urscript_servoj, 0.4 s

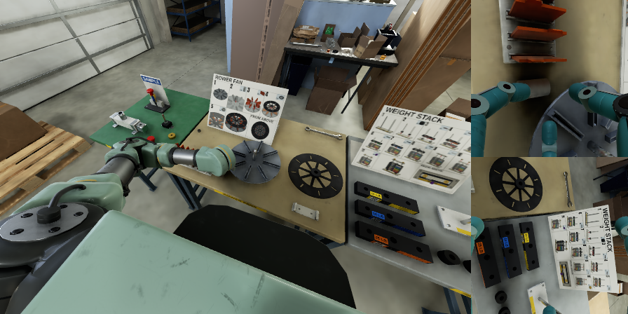R joints 2 79 41 118 -118 111 -151, 403 -450 444, 62 26 -74, 67 -66 33, 142, tips 0 -82 147, 71 41 147, -71 41 147. L joints 50 40 -77 128 76 -135 -26, 453 218 105, 48 26 -84, 74 39 54, 47, tips 0 32 147, 27 -16 147, -27 -16 146. Torso joints 430. Base. Head 19 52. Camera 95 23 677, 57 20 -79, 33 -94 0
servoj([0.0384, 1.3833, 0.7200, 2.0619, -2.0668, 1.9387, -2.6342]) # right
rq_move(0) # right
set_thumb([0.000, -0.082, 0.147]) # right
set_index([0.071, 0.041, 0.147]) # right
set_middle([-0.071, 0.041, 0.147]) # right
servoj([0.8768, 0.7043, -1.3491, 2.2306, 1.3236, -2.3564, -0.4530]) # left
rq_move(170) # left
set_thumb([0.000, 0.032, 0.147]) # left
set_index([0.027, -0.016, 0.147]) # left
set_middle([-0.027, -0.016, 0.146]) # left
set_torso([0.430])
set_base([0.000, 0.000, 0.0000])
set_head([0.3341, 0.9145])

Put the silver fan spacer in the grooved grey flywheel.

servoj([0.0394, 1.3860, 0.7174, 2.0590, -2.0646, 1.9362, -2.6338]) # right
servoj([0.7606, 0.8059, -1.4291, 2.2868, 0.8120, -2.0171, -0.8320]) # left
set_index([0.027, -0.016, 0.146]) # left
set_base([0.000, 0.000, 0.0001])
